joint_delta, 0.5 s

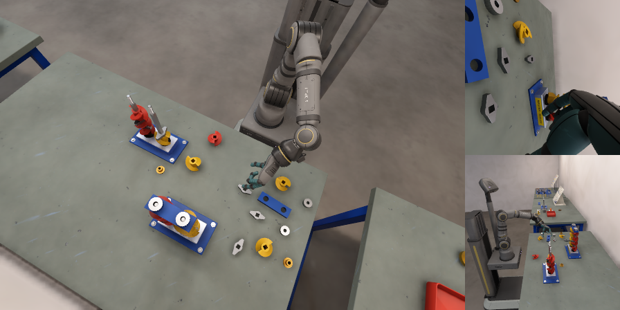R joints -8 -3 18 113 -55 56 36, 462 43 871, 4 -62 -78, 100 6 0, 46, tips 13 -1 105, 13 79 105, 6 37 62. Torso joints 314. Base. Camera 707 47 1502, -41 -12 -90, -44 90 8

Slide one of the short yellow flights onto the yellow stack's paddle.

R387551621512482622673501t500500500i500500500m500500500 B500500500
